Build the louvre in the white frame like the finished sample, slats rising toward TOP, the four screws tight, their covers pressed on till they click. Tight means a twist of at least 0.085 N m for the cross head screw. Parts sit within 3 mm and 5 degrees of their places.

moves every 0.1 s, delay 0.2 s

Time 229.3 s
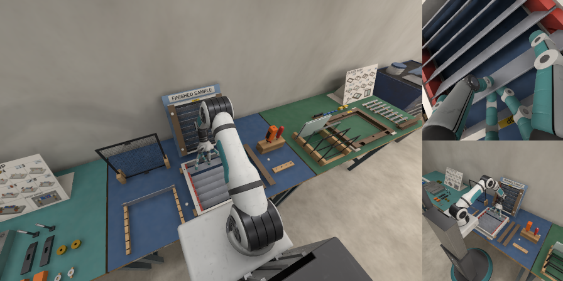C550 R495713390517583448469555577005t500490647i589471645m507508648r492508647l411471645e504584359

Rt500494501i517494490m505508499l487496492
Ri512496492m502503501r500503501l487496491
Ri511496492r501500501l490497493
Rt500501500i507498494m499498501l492497494
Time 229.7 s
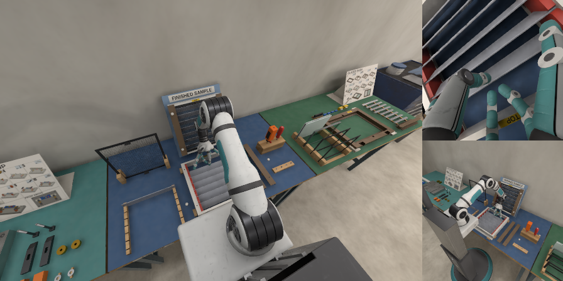C550 R495713390517583448469555577022t500482647i604466637m511515646r488515646l399467638e504584359

Rr501499500l494498495
hold
Rl498499498
hold
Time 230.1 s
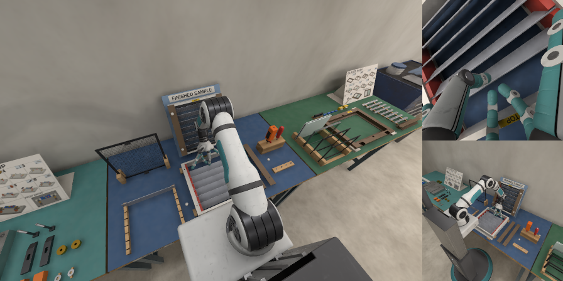C550 R495713390517583448468555577020t500483647i612464630m511514647r489515647l389464631e504584359

R500499499
R500495499
R499489498
R495484496501500501500
R490482493503500501500
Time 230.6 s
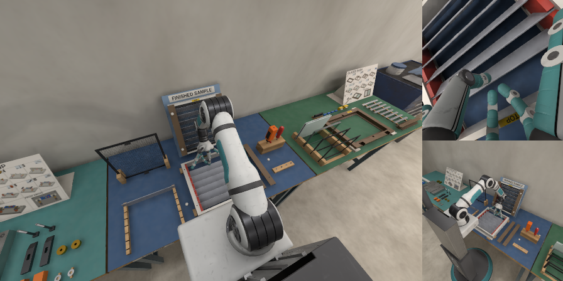C550 R494712390517583448469555577019t500483647i613464629m510514647r489515647l388463629e504583359

R481483485505500502500
R473485477508499502500
R466488472510499503500
R463489469511499504500
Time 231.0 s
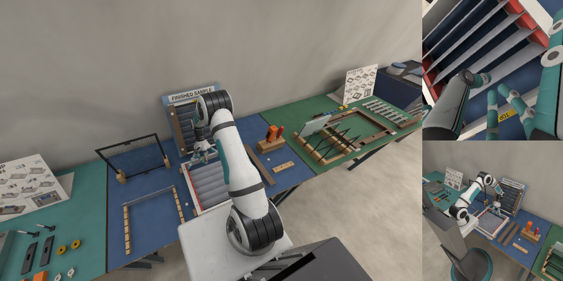C550 R488705385516587453467550580019t500483647i613464629m510514647r489515647l388463629e503575354

R463489468511499504500
R463488467511500504500
R463489468510500504500
R462491469510499504500
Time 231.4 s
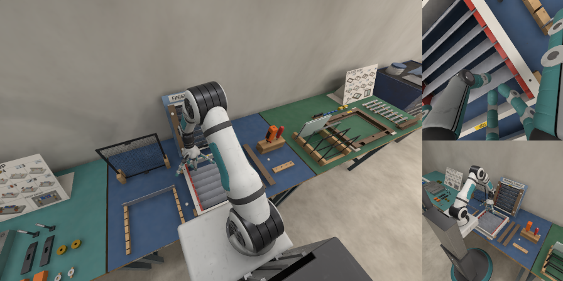C550 R472701373512594468464534587019t500483647i613464629m510514647r489515647l388463629e496561342

R462495472510499504500
R462498473509500504500
R463501475508500504500
R463503477507500504500
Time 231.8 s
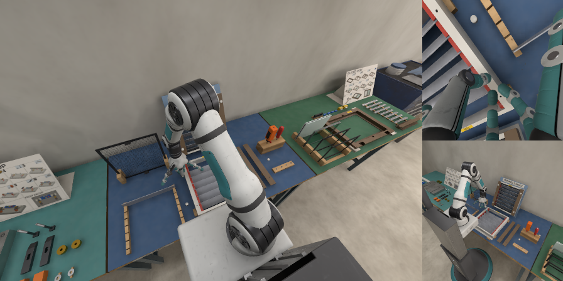C550 R455698361508598483462519590019t500483647i613464629m510514647r489515647l388463629e489553330

R462505479507500503500
R461505479507500503500
R461504478507500504500
R462504478507500504500
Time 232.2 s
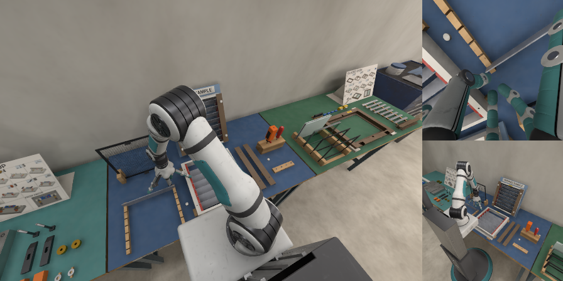C550 R438700352504600494461507592019t500483647i613464629m510514647r489515647l388463629e481553321

R464505478507500504500
R465506478507500504500
R471508481506500503500
R478511486504500502500
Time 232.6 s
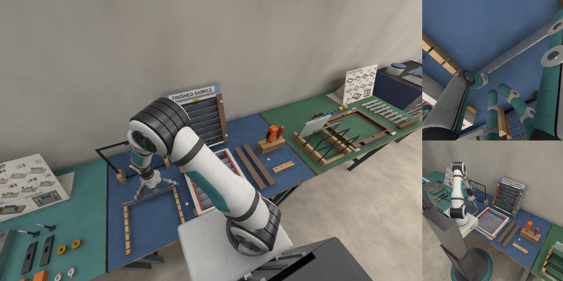C550 R421703343499600505461495592019t500483647i613464629m510514647r489515647l388463629e473555313

R486514491
R492515495
R497514497500500501500
R499512498
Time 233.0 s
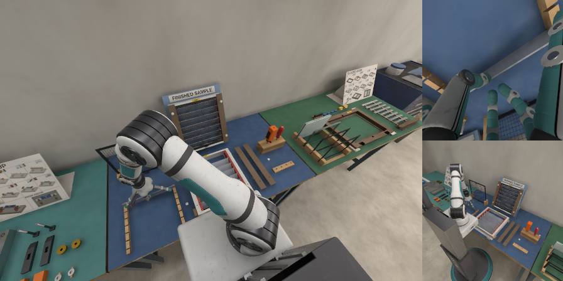C550 R412708338497599510461490592019t500483647i613464629m510514647r489515647l388463629e467560309

R501510498
R501509499
R501507500
R501505500
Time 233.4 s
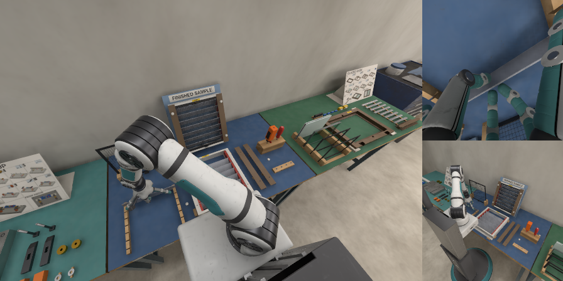C550 R411714337496599510462490592019t500483647i613464629m510514647r489515647l388463629e464564310

R501502500
hold
hold
Rt500503500m499499500r501498500
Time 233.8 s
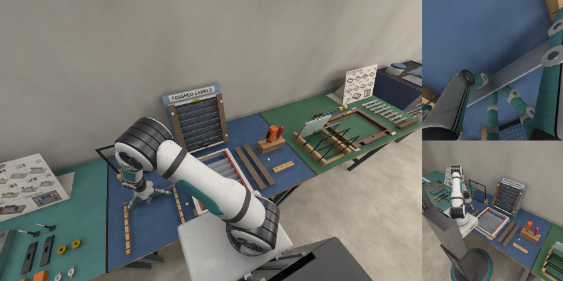C550 R411716337496599510462490592019t500483647i613464629m510514647r489515647l388463629e462566310

Rt500506500m497496500r503496500
Rr503496500
Rt500506500m497496500r504495500
Rt500506500m496495500r504495500
Rt500506500r504495500
Rt500506499m496495500r505494501
